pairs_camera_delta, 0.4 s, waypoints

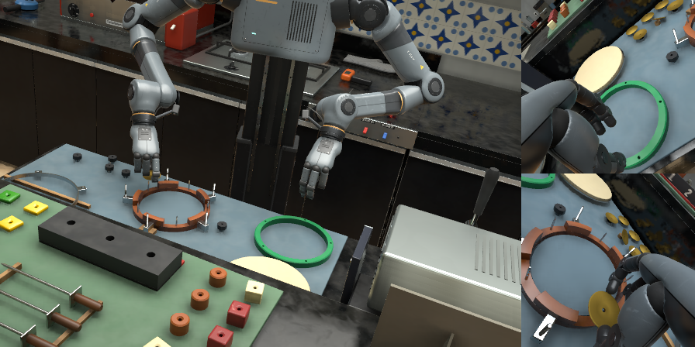R -298 7 1465, -12 87 49, 21 50 -84, 25, tips 17 18 107, 27 75 109, 6 44 68, -13 41 61. L 128 38 1413, -13 87 48, 35 -41 84, 34, tips 17 -22 123, 26 -72 124, 6 -72 125, -13 -40 67. Base. Camera 815, 14 -87 -48

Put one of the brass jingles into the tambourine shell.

R: position x=-3 y=+1 z=-1 rotation rx=+0.0 ry=-0.9 rz=+0.0 grip=-15 thumb thumb_x=+1 thumb_y=+3 thumb_z=-1 index index_x=+0 index_y=-2 index_z=-1 middle middle_x=+0 middle_y=+0 middle_z=+0 ring ring_x=+0 ring_y=+0 ring_z=+0 | L: position x=+0 y=+0 z=+0 rotation rx=+0.1 ry=-0.5 rz=-0.2 grip=+1 thumb thumb_x=+0 thumb_y=+0 thumb_z=+0 index index_x=+0 index_y=+0 index_z=+0 middle middle_x=+0 middle_y=+0 middle_z=+0 ring ring_x=+0 ring_y=+0 ring_z=+0 | base forward=+0 left=+0 turn_left=+0.0
